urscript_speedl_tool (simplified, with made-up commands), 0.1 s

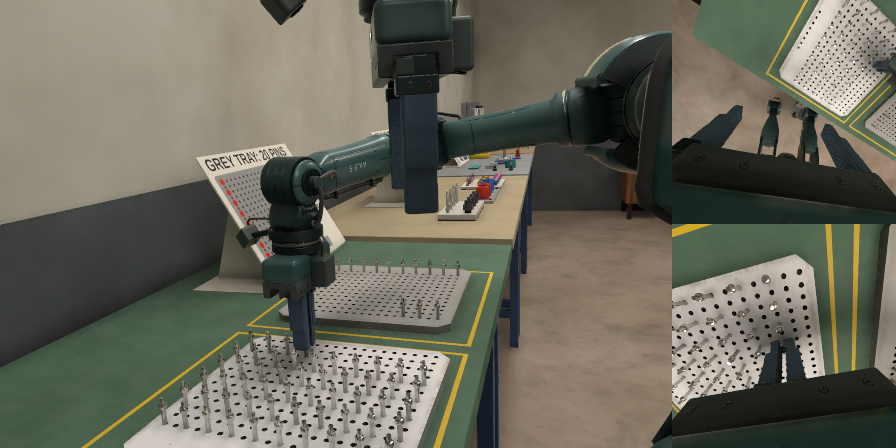R -61 281 657, 0 100 0, 36 0 93, 7. L 53 50 393, 0 100 0, 3 0 100, 110. Base. Camera 319, -1 19 98, 100 7 0

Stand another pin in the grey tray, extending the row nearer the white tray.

right: speedl(in_tool([0.000, 0.009, -0.059, 0.00, 0.00, 0.00]), a=5)
right: rq_move(254)
left: speedl(in_tool([0.000, 0.000, 0.000, 0.00, 0.00, 0.00]), a=5)
left: rq_move(0)
set_base([0.000, 0.000, 0.00])
